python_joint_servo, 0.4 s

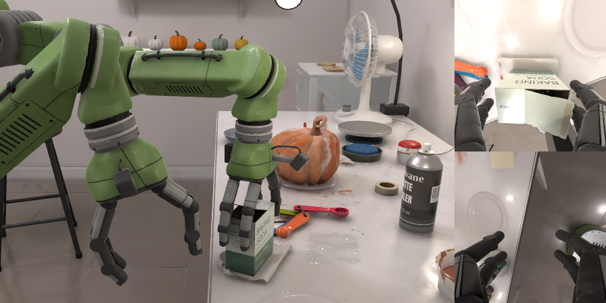R joints 5 -12 62 79 119 149 -80, 533 -236 881, 27 -1 -96, -93 -25 -26, 79, tips 18 -48 147, 18 47 147, -18 48 147, -18 -48 146. L joints -22 60 12 21 37 -113 123, 667 -33 824, 0 0 -100, -44 -90 0, 123, tips 18 69 146, 18 -70 147, -18 -69 147, -18 69 146. Torso joints 617. Camera 617 -774 1187, 1 95 -30, 100 -1 0
right.servo_j([0.090, -0.205, 1.088, 1.377, 2.083, 2.606, -1.401])
right.gripper.move(0.079)
right.move_thumb(0.018, -0.048, 0.147)
right.move_index(0.018, 0.047, 0.147)
right.move_middle(-0.018, 0.048, 0.147)
right.move_ring(-0.018, -0.048, 0.146)
left.servo_j([-0.379, 1.041, 0.215, 0.366, 0.645, -1.974, 2.145])
left.gripper.move(0.123)
left.move_thumb(0.018, 0.069, 0.146)
left.move_index(0.018, -0.070, 0.147)
left.move_middle(-0.018, -0.069, 0.147)
left.move_ring(-0.018, 0.069, 0.146)
torso.move(0.617)

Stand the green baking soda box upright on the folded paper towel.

right.gripper.move(0.080)
right.move_index(0.018, 0.048, 0.147)
right.move_ring(-0.018, -0.048, 0.147)
left.servo_j([-0.379, 1.026, 0.258, 0.362, 0.664, -2.009, 2.163])
left.gripper.move(0.122)
left.move_index(0.018, -0.069, 0.147)
left.move_ring(-0.018, 0.069, 0.147)
